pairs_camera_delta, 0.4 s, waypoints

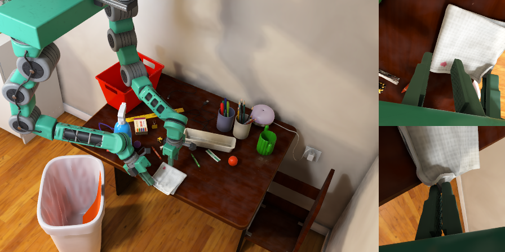R -158 254 1751, 55 77 33, 70 -21 -68, 5. L -72 158 1782, -7 70 71, -48 60 -65, 30. Base. Camera 2184, 7 -71 -70

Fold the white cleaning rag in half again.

R: position x=-16 y=+3 z=-18 rotation rx=+3.5 ry=-2.3 rz=+2.6 grip=+20 | L: position x=+0 y=+0 z=+0 | base forward=+0 left=+0 turn_left=+0.0
